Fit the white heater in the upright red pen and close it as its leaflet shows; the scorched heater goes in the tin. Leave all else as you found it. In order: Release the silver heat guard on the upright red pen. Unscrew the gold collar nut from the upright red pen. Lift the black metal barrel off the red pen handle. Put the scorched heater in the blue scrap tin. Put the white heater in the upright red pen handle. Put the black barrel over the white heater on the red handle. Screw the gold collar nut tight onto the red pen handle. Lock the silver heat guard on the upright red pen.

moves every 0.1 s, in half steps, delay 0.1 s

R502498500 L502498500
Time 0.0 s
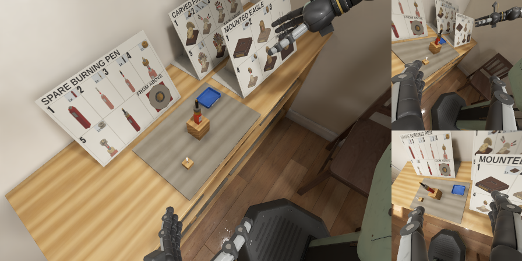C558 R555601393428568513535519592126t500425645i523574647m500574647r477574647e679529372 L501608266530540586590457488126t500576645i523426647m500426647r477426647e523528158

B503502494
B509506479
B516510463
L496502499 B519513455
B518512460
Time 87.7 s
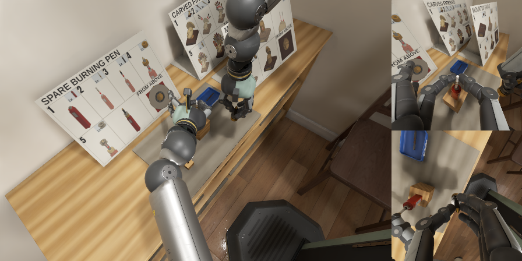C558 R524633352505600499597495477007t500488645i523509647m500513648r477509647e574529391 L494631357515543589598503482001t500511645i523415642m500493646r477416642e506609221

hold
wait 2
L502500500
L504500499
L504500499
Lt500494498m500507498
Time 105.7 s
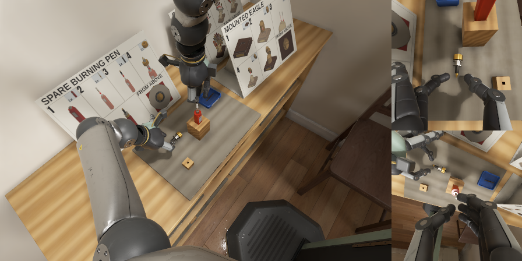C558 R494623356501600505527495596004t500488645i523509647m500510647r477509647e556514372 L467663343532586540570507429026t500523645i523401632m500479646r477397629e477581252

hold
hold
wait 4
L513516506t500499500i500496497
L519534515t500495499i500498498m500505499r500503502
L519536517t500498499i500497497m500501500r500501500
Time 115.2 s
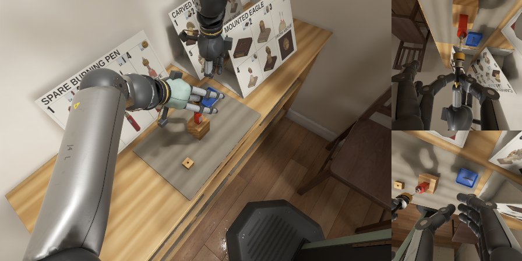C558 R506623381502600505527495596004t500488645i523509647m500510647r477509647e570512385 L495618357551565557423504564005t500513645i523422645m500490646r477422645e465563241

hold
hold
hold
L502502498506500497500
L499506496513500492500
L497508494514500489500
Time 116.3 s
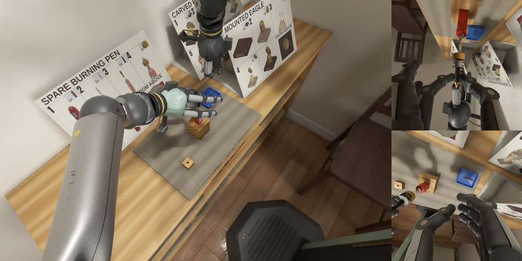C558 R506622381502600505527495596004t500488645i523509647m500510647r477509647e570512385 L494620356556552564424503564005t500513645i523422645m500490646r477422645e467569236

L504504499
L504502497
L502500498
hold
hold
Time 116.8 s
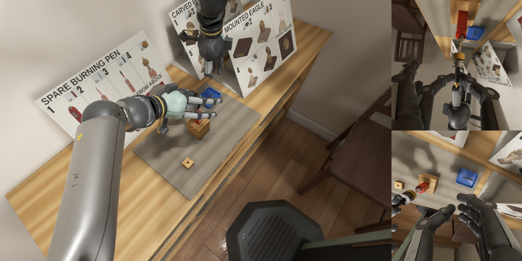C558 R506623381502600505527495596004t500488645i523509647m500510647r477509647e570512385 L494622356557551565424503564005t500513645i523422645m500490646r477422645e468570236

hold
hold
L504498501
L507500503
hold
L504502499
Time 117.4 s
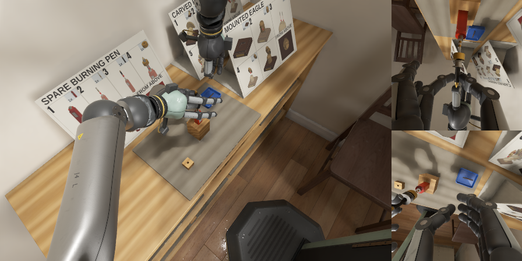C558 R506622381502600505527495596004t500488645i523509647m500510647r477509647e570512385 L494622356557551565424503564005t500513645i523422645m500490646r477422645e468570236

hold
hold
hold
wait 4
L502500500
hold
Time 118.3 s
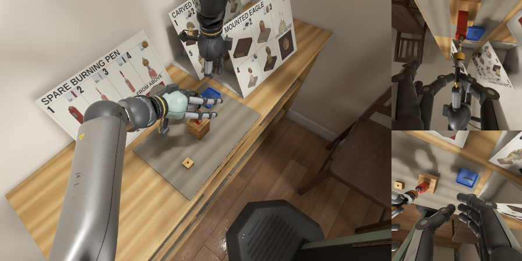C558 R506623381502600505527495596004t500488645i523509647m500510647r477509647e570512385 L494622356557551565424503564005t500513645i523422645m500490646r477422645e468570236

L504500499
L504500499
L502500498
L502502498
hold
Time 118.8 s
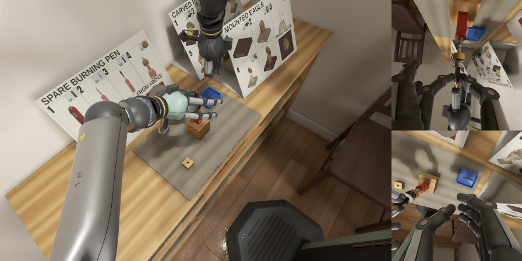C558 R506623381502600505527495596004t500488645i523509647m500510647r477509647e570512385 L494623356557551565424503564005t500513645i523422645m500490646r477422645e468570236

L504500499
hold
hold
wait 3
Rt500497500i500504500m500503500r500504500 L502504500
Rt500493500i500507500m500507500r500507500 L502510498
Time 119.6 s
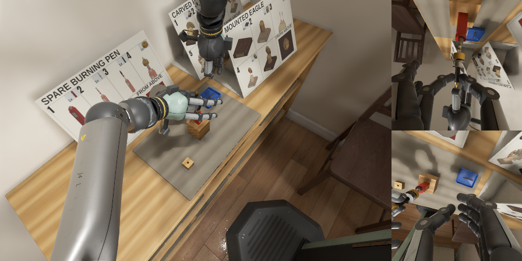C558 R506623381502600505527495596004t500488645i523509647m500510647r477509647e570512385 L494623356557551565424503564005t500513645i523422645m500490646r477422645e468570236

Rt500490500i500510500m500510500r500510500 L502516498
Rt500488500i500512500m500512500r500512500 L502518498
Rt500489500i500511500m500511500r500511500 L502518500
L502518500
L504516497
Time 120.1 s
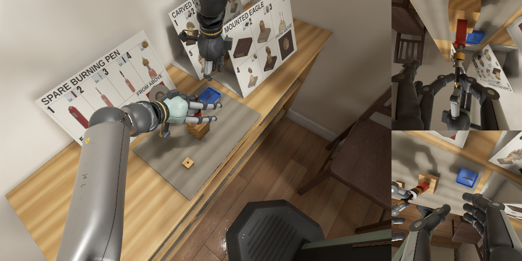C558 R506623381502600505527495596027t500477645i523522647m500522647r477522647e570512385 L494628356557551565424503565005t500513645i523422645m500490646r477422645e469572237

L502512498
L502508500
L502506500
hold
L502502500t500494498m500507497
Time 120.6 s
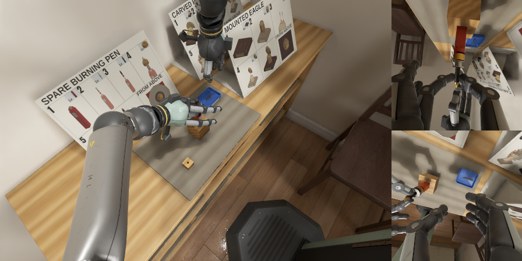C558 R506622381502600505527495596035t500473645i523526647m500526647r477526647e570512385 L494632356557551565424503564005t500513645i523422645m500490646r477422645e470573238

Lt500498499m500503499
L504500497t500501500m500499500
hold
Lt500501500m500499500
Lt500501500
Lt500504500m500497500
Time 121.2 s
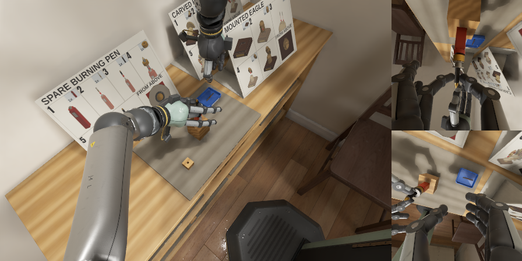C558 R506623381502600505527495596035t500473645i523526647m500526647r477526647e570512385 L494632356557551565424503564008t500514645i523422645m500488647r477422645e470573238

Lt500508500i500492496m500492500r500492496
Lt500510500i500486492m500490500r500485491
L502498500i500486492m500490500r500484490
Li500487491r500484490
Lt500503500i500490493r500488492
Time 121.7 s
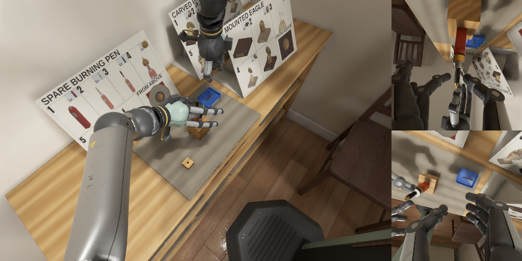C558 R506623381502600505527495596035t500473645i523526647m500526647r477526647e570512385 L494632356557551565424503564025t500523645i523412639m500480647r477411639e470573238

R502498498500498500500 Li500492494r500492494
R493494483500490500500 Lr500496497
R486492466498482500500 Li500496497
R479490451496474501500 Li500497498r500498498
R474488444496470501500 L499498496t500502500i500497498m500498500
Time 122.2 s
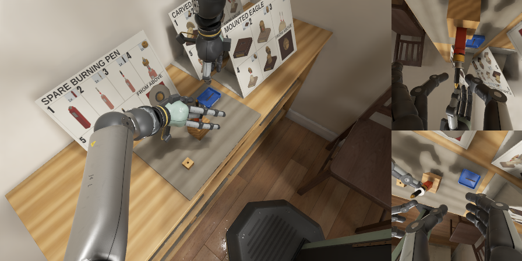C558 R504622377501600504520496598035t500473645i523526647m500526647r477526647e568511383 L494632356557551565424503564031t500525645i523401631m500476647r477399630e470573238

R472490440496468501500 L486496480t500505500m500495500
R472494440496468501500 L472496464t500509500m500492500
R474502442496470501500 L461506452497500505500m500492500
R477512447498474498500 L459516448493500507500m500495500
R488526467498482498500 L464526453490500512500
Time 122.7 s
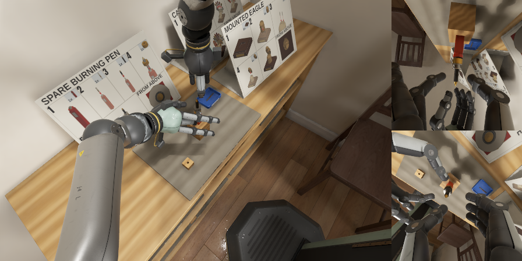C558 R496620362500600501490499600035t500473645i523526647m500526647r477526647e560510376 L488632350556553564423503564044t500532645i523398629m500469647r477397629e468571233

R498538490 L471532462488500514500
R504544501 L479532473488500512500
R504542501 L484526480491500510500
R502538500 L492512487495500507500
R502532500500500502500
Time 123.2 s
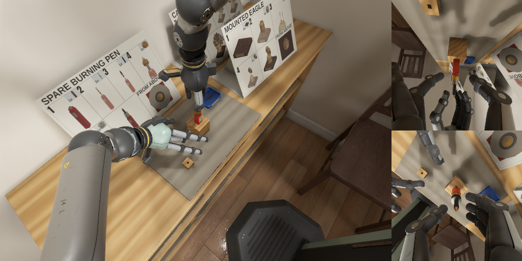C558 R494631357501600500483501598035t500473645i523526647m500526647r477526647e556517373 L480641340550564559423501564049t500534645i523398629m500467647r477397629e467569229

R504518499
hold
L504498501
hold
hold
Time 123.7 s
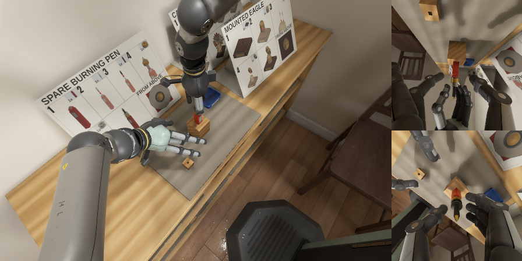C558 R494635357500600500483500598035t500473645i523526647m500526647r477526647e555520373 L479641339549565558423500564049t500534645i523398629m500467647r477397629e467568229

hold
R502512500
R500524498t500502500i500498500m500498500r500498500
R500526498t500503499
R502518500t500501500i500499500
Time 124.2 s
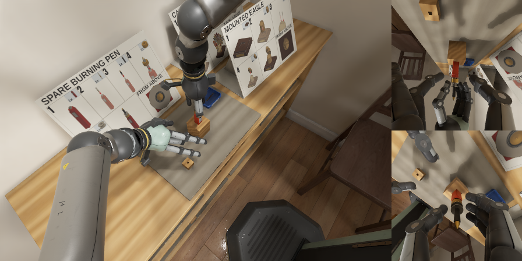C558 R494639357500600500483500598034t500473645i523525647m500525647r477525647e554522372 L479641339549565558423500564049t500534645i523398629m500467647r477397629e467568229

R504510501t500504500i500496500m500496500r500496500
R504502501500502500500t500507500i500493500m500493500r500493500
Rt500510500i500490500m500490500
R504498499500504500500t500505500i500495500m500495500r500495500
Rt500499500i500495500m500500499r500495500
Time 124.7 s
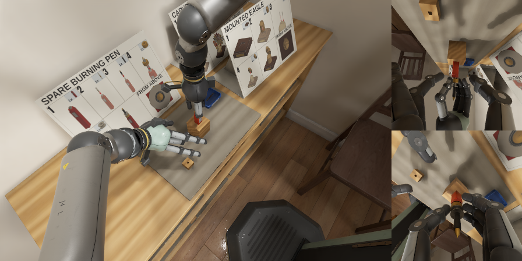C558 R494641357500600500484500599022t500480645i523517647m500519647r477518647e554524371 L479641339549565558423500564049t500534645i523398629m500467647r477397629e467568229

R504498501500502500500t500505498i500498499m500495498r500497499
R504498501500502500500t500515494i500494498m500490497r500494498
R502498500500510502500t500524489i500490495m500485495r500490495
R502498500500546502500t500524489i500490496m500484495r500490496
R504498501500584502500i500492497m500481494
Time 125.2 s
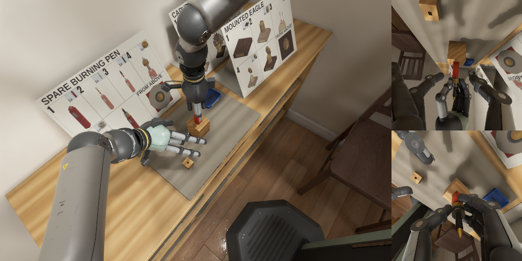C558 R493641357500600500493500600019t500484644i523509644m500520647r477509644e554524372 L479641339549565558423500564049t500534645i523398629m500467647r477397629e467568229

R504498501502602502500t500520491m500479493
R505498503502606500500m500477492r500498500
R506498501500606502500t500518492i500499500
R506498501500604502500t500517493i500500501m500478492
R506498501500604502500t500515493i500501501r500501500
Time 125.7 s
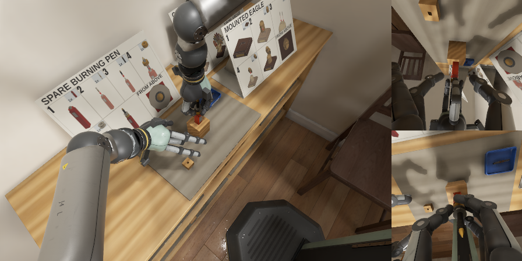C558 R493641357500600500577500564019t500486643i523503642m500522648r477504642e556532375 L479641339549565558423500564049t500534645i523398629m500467647r477397629e467568229

R506498499500606502500t500514494i500502501m500479493r500502501
R506500497500604502500t500513495i500502501m500482494r500503501
R505498495500606502500t500512495i500503501m500481493e498516498
R505498495500604500500t500511496m500481494r500502501e497506494
R505498493500604502500m500482494e493502495
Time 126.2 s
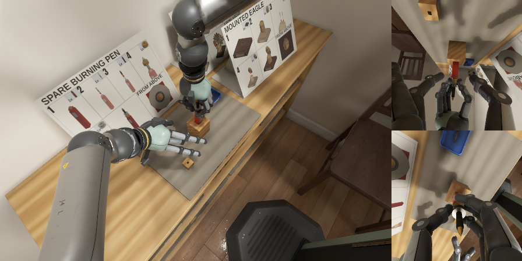C558 R493641358500600500595500470019t500484644i523506643m500521648r477506643e558538377 L479641340549565558423500564049t500534645i523398629m500467647r477397629e467568229

R505498493500604502500e495502497
R503498495500604502500e495500495
R503500495500606502500t500512495i500501500m500484495r500501500e495504495
R501500494500606502500t500511496i500501501e493504493
R501498494500604502500e495502495
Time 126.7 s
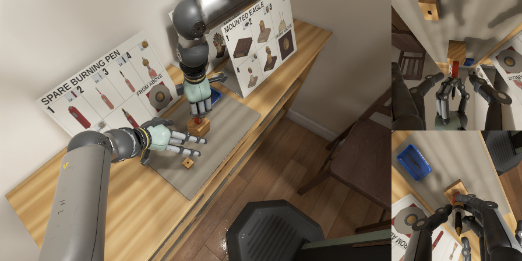C558 R494641358500600500527500404019t500484645i523507644m500520648r477507644e558538377 L480641339549565558423500564049t500534645i523398629m500467647r477397629e467568229

R499498494500604502500e495506495
R499498494500606502500t500511495m500485495e495502495
R497498496500604502500e493500493
R497498496500604502500e493502493
R499498496502604502500e495502493
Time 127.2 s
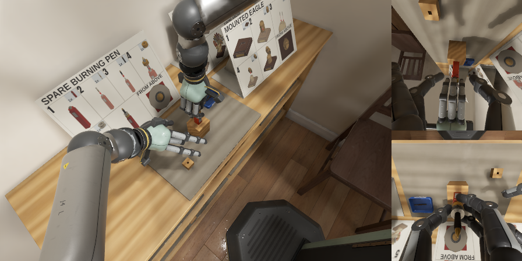C558 R494641357501600500435500424019t500483645i523508645m500520647r477508644e558538377 L479641339549565558423500564049t500534645i523398629m500467647r477397629e467568229

R499498496502606502500t500513495e495500493
R500498498500606502500t500514494i500499499m500485495e497500496
R500498498501604504500e498498498
R500498500502606502500
R500498500502606502500t500514494m500484495r500499500e499516496
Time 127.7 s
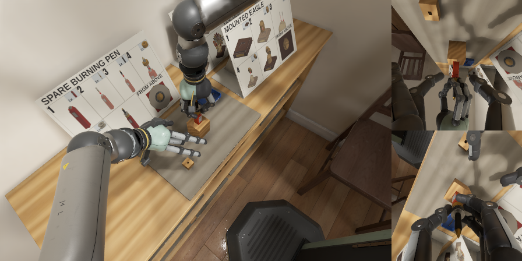C558 R494641357500600500401500513019t500483645i523507644m500520647r477508644e558538377 L479641339549565558423500564049t500534645i523398629m500467647r477397629e467568229

R500498500500598502500t500515494
R500498500500560502500i500499500m500483494
R500498502500522502500t500516494r500499500
Rt500515494
R502498502500500500500
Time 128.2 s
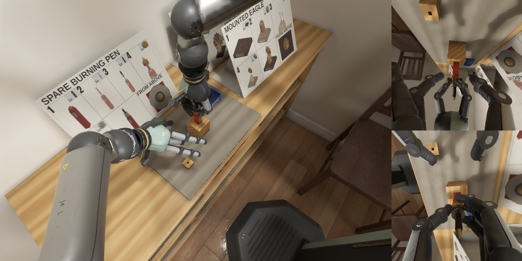C558 R494641357500600500424500565019t500483645i523506644m500520648r477507644e559542377 L479641339549565558423500564049t500534645i523398629m500467647r477397629e467568229

Rt500511496m500487496
R500498502500498500500t500504499m500495499
Rt500499500i500501500m500501500r500501500
R502498500500496500500
R502500500500488500500t500500499i500502500m500501500r500502500
R502500500500452500500t500500499i500502500m500501499r500502500
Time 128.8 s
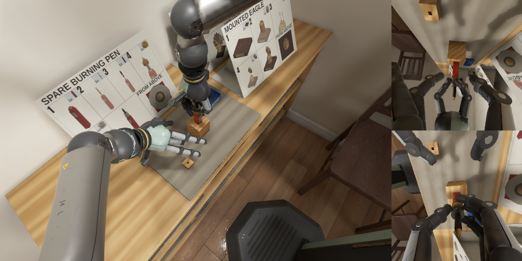C558 R494641357501600500423501564023t500481645i523506644m500521648r477507644e559542377 L479641339549565558423500564049t500534645i523398629m500467647r477397629e467568229

R502498502500412500500t500498499i500504500m500503499r500504500
R502498502498394500500t500494500i500511502m500506500r500511502e489470494
R502498502498390498500t500491500i500514502m500506500r500514502
R504498501500392498500t500491500i500513502m500503500r500513502
R504498499500390498500t500495500i500509502m500500499
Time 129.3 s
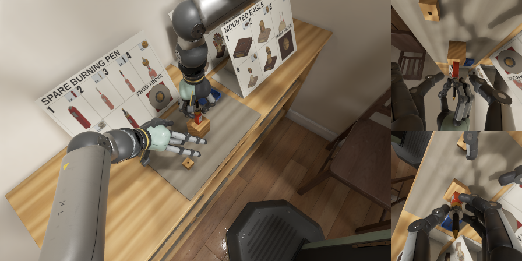C558 R494641357500600500400500494032t500476645i523515645m500526647r477516645e557536376 L479641339549565558423500564049t500534645i523398629m500467647r477397629e467568229

R504498499498392498500t500499500i500505501e487470486
R504498501498392498500t500502500r500502501
R504498501498390500500
R504498499498390500500i500501500
R504498501500390498500e492488489
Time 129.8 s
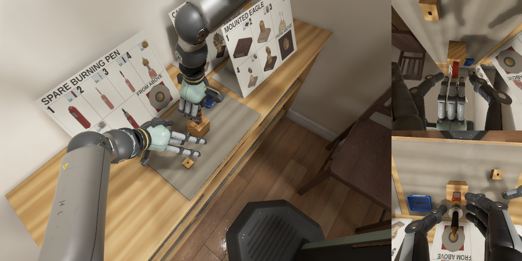C558 R494641357500600500455500411036t500472645i523524646m500526646r477525647e555528374 L479641339549565558423500564049t500534645i523398629m500467647r477397629e467568229

R502498502500392498500e495498495
R502498500498390498500e497508496
R502498500498390498500e498506498
R504500499498392500500e500502500
R504498499500392500500e497500496
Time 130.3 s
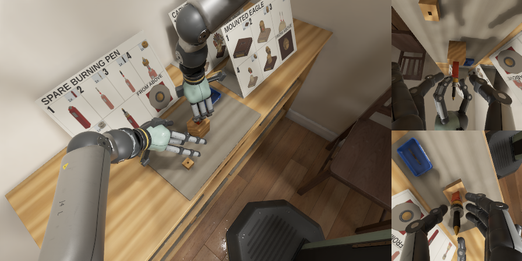C558 R494641357500600500554500416035t500473645i523525646m500526646r477525647e554526373 L479641339549565558423500564049t500534645i523398629m500467647r477397629e467568229

R504498499500390498500e498506498
R502496500498392498500t500502500i500499500m500499500r500498500e498500498
R504498499498392498500r500499500e497506496
R502498500500392500500t500509498i500495499m500496499r500495499e498502498
R504500501500390500500t500502500i500498500m500498500r500499500e497504496
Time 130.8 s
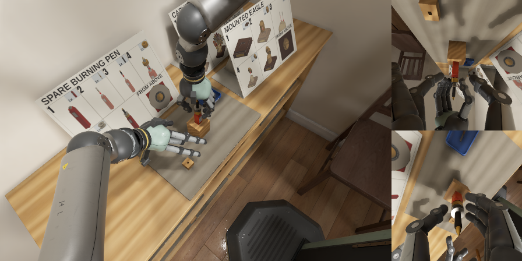C558 R494641357500600500600500503034t500474645i523525646m500525646r477524647e554526373 L479641339549565558423500564049t500534645i523398629m500467647r477397629e467568229

R502498502498390498500t500505499i500498500m500498500r500497500e498504498
R504498499498390498500t500511497i500494499m500494499r500493499e497506496
R504498499498388498500t500501500i500498500m500498500r500497500e498502498
R502498500500390500500t500500501i500496500m500496500r500495500e495496493
R504498501500398500500t500496502i500497501m500502501r500496501
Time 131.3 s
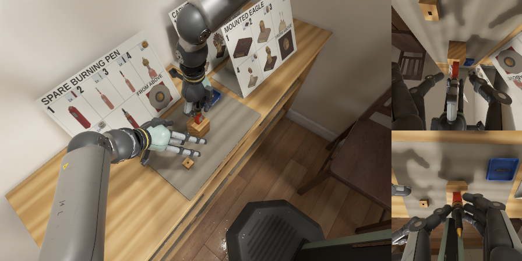C558 R494641357500600499548500588022t500482643i523519646m500521646r477518646e554526373 L479641339549565558423500564049t500534645i523398629m500467647r477397629e467568229

R504498501500438498500t500497501
Ri500496500r500497500
Rt500506498i500498499m500496499r500497499
R504498499500510502500t500516494i500494497m500491497r500493497
R504498499500548502500t500501500i500499500m500499500r500499500
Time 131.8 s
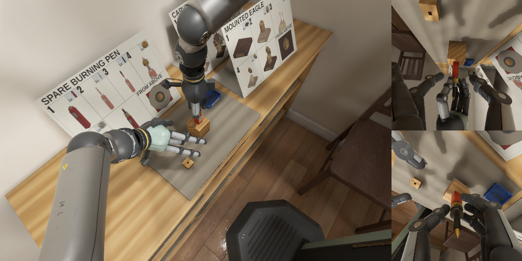C558 R494641357501600500502500600026t500478645i523515646m500522647r477514647e553523371 L479641339549565558423500564049t500534645i523398629m500467647r477397629e467569229

R504498499500588502500t500501500m500499500r500499500
R504498501500606502500t500508497i500497499m500492498r500497499
R504500499500610502500t500519492i500491497m500487496r500491496
R504500499502610502500t500522490i500489496m500486496r500489496
R504498499502610502500i500491497m500484495r500491497
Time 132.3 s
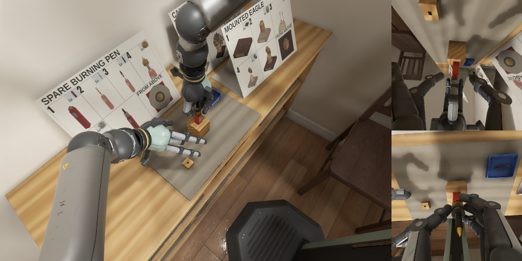C558 R493641357500600499570501571020t500483644i523511645m500521646r477508645e556530375 L479641339549565558423500564049t500534645i523398629m500467647r477397629e467569229

R504498501500608502500t500519491m500482494e503524506
R506500501500608502500t500518492i500497499m500480493
R506498499500608500500t500516493i500499500
R508498497500608500500t500515494i500500501m500481494r500500501
R506500497502610502500t500514494i500501501m500482494r500501501e502516498
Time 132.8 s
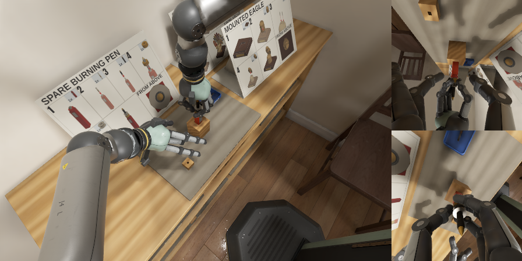C558 R493641357500600500597500476019t500486643i523502642m500522647r477500642e558537377 L479641339549565558423500564049t500534645i523398629m500467647r477397629e467568229

R505498495502608502500t500513495i500502501m500483495r500502501e499504496
R505498493500608502500t500511496i500502501m500486496r500502501e493502495
R505500495500610502500t500510496i500503501m500485496r500503501e493500495
R503498495500610502500t500510496i500503501m500487496r500503501e495498495
R503498493500610502500t500509496e495500495
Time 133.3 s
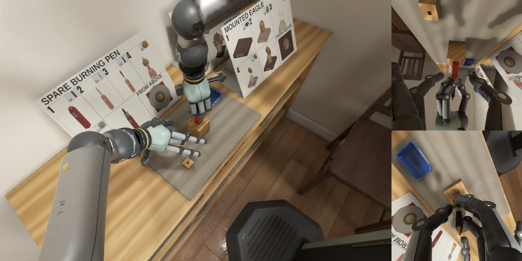C558 R494641358500600500528500404020t500484644i523504643m500522647r477502643e558539377 L479641339549565558423500564049t500534645i523398629m500467647r477397629e467569229

R501500494500608502500t500509497i500502501r500502501e497502494
R501498494500606502500e495502495
R499498494500608502500t500511495e495506495
R499500496502610502500e495504493
R499498496502610502500m500489497e495498493
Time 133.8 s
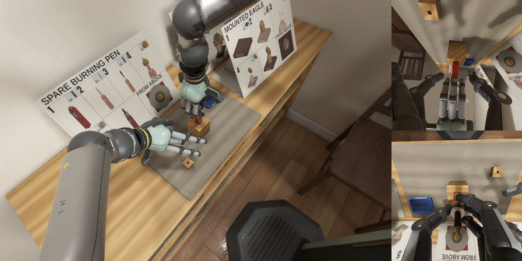C558 R494641358501600500432500426020t500483645i523507644m500520647r477504644e558539377 L480641339549565558423500564049t500534645i523398629m500467647r477397629e467568229

R499498494500608502500t500511496e497496494
R497498496501608504500t500512495i500499499r500499499e493498495
R497498496501610504500t500513495m500488496e495502497
R497498496500610502500e499506496
R498498498500602502500
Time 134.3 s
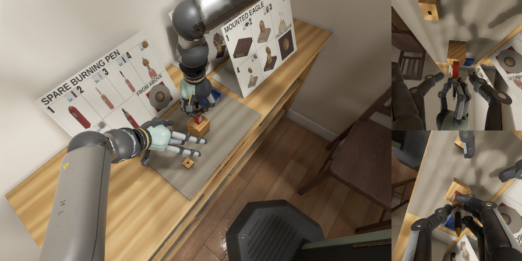C558 R494641357500600500402500521020t500483644i523506644m500520647r477503644e558539377 L480641339549565558423500564049t500534645i523398629m500467647r477397629e467568229

R498498498502562502500t500514495i500499500
R498498500500522502500m500487496r500499500
hold
hold
Rt500510496m500491497
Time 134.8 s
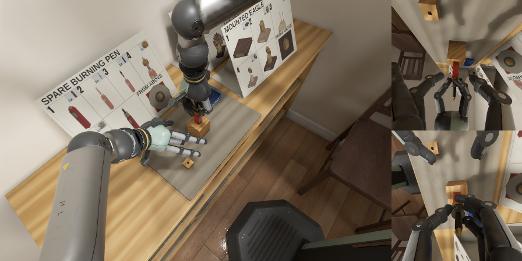C558 R494641357501600500425501566020t500483644i523505643m500520647r477503643e559541377 L479641339549565558423500564049t500534645i523398629m500467647r477397629e467568229

R498498500500496500500t500503499m500497499
Rt500499500i500501500m500501500r500501500
R498500500500488502500
R500500500500450502500t500499500i500502500m500501500r500502500
R502498500500410500500i500502500m500501500r500502500e488476492
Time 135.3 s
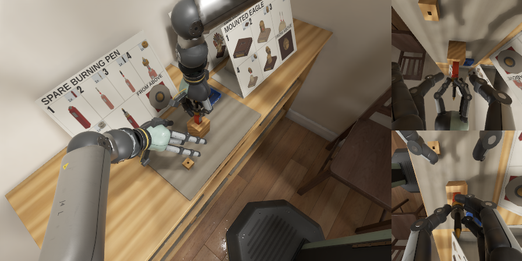C558 R494641357500600500419501559023t500481645i523506643m500521647r477503643e559541377 L479641339549565558423500564049t500534645i523398629m500467647r477397629e467568229

R500498500500392498500t500498499i500504500m500503500r500504500
R502498502500390498500t500494500i500511502m500506500r500511502e485468486
R502498502498390500500t500491500i500515503m500507500r500518503
R502496502498390500500t500491500i500514503m500505500r500517503
R504498501498390498500t500496500i500510502m500502500e488472488
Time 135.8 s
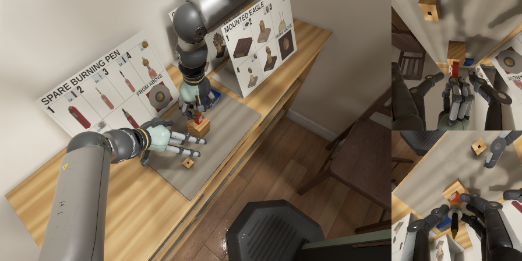C558 R494641357500600500407500463036t500474645i523517646m500527647r477516645e556533376 L479641339549565558423500564049t500534645i523398629m500467647r477397629e467568229

R504498501500392498500t500500499m500499500r500506501
R504498499500392500500t500502500i500503500m500498500
R504498499498392498500m500497500r500502500
R502498502498392498500e495498493
R502498500498392498500e498508498
